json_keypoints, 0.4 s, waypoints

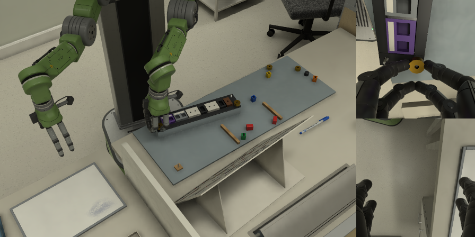R 407 -428 92, 0 0 -100, 97 25 0, 126, tips 18 -74 147, 18 74 147, -18 74 147, -18 -74 147. L 470 -104 66, 0 -13 -99, 100 5 0, 18, tips 19 18 146, 18 -15 146, -18 -6 144, -18 5 144. Base. Camera 1370 -361 1129, -63 24 -74, 37 93 -2
{"right": {"points": [406.7, -428.4, 212.0, 336.4, -446.8, 91.7, 477.7, -409.7, 92.2], "thumb": [18.4, -73.8, 146.7], "index": [18.4, 73.7, 146.7], "middle": [-18.4, 73.7, 146.7], "ring": [-18.4, -73.7, 146.7]}, "left": {"points": [470.2, -89.3, 185.2, 489.2, -103.4, 66.1, 451.6, -105.2, 66.2], "thumb": [18.8, 18.2, 145.7], "index": [18.4, -15.4, 145.7], "middle": [-18.4, -6.0, 143.9], "ring": [-18.4, 5.4, 144.2]}, "base": [0.0, 0.0, 0.000]}

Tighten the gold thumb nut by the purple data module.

{"right": {"points": [406.8, -428.5, 211.8, 336.4, -447.0, 91.6, 477.7, -409.8, 92.0], "index": [18.4, 73.6, 146.7], "middle": [-18.4, 73.6, 146.7], "ring": [-18.4, -73.6, 146.7]}, "left": {"points": [469.9, -89.6, 185.7, 481.9, -112.0, 66.7, 443.9, -96.0, 66.9], "thumb": [19.0, 19.1, 145.5], "index": [18.4, -16.9, 145.6], "middle": [-18.4, -7.0, 143.9], "ring": [-18.4, 6.3, 144.0]}}
